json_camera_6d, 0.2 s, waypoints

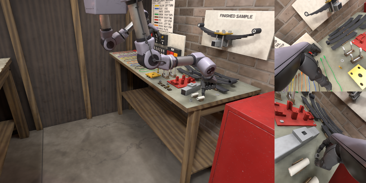R 407 9 1120, 1 91 41, 56 -35 75, 12, tips 15 27 124, 22 65 125, 5 43 74, -11 40 66, -27 38 60. L 125 -392 1433, 1 91 41, -91 17 -37, 96, tips 15 12 123, 26 -105 124, 5 -106 125, -16 -106 122, -40 -102 103. Base. Camera 1353, -1 -91 -41
{"right": {"position": [0.407, 0.009, 1.120], "rotation": [-0.831, -0.223, 0.509, 0.556, -0.348, 0.755], "gripper": 0.012, "thumb": [0.015, 0.027, 0.124], "index": [0.022, 0.065, 0.125], "middle": [0.005, 0.043, 0.074], "ring": [-0.011, 0.040, 0.066], "little": [-0.027, 0.038, 0.060]}, "left": {"position": [0.125, -0.392, 1.433], "rotation": [0.410, 0.376, -0.831, -0.912, 0.175, -0.371], "gripper": 0.096, "thumb": [0.015, 0.012, 0.123], "index": [0.026, -0.105, 0.124], "middle": [0.005, -0.106, 0.125], "ring": [-0.016, -0.106, 0.122], "little": [-0.040, -0.102, 0.103]}, "base": [0.000, 0.000, 0.000]}

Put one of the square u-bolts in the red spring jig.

{"right": {"position": [0.407, 0.012, 1.122], "rotation": [-0.831, -0.223, 0.509, 0.556, -0.348, 0.755], "gripper": 0.012, "thumb": [0.015, 0.026, 0.124], "index": [0.022, 0.065, 0.125], "middle": [0.005, 0.043, 0.074], "ring": [-0.011, 0.040, 0.065], "little": [-0.027, 0.038, 0.060]}, "left": {"position": [0.125, -0.392, 1.434], "rotation": [0.410, 0.376, -0.831, -0.912, 0.174, -0.371], "gripper": 0.096, "thumb": [0.015, 0.012, 0.123], "index": [0.026, -0.105, 0.124], "middle": [0.005, -0.106, 0.125], "ring": [-0.016, -0.106, 0.122], "little": [-0.040, -0.102, 0.103]}, "base": [0.000, 0.000, 0.000]}
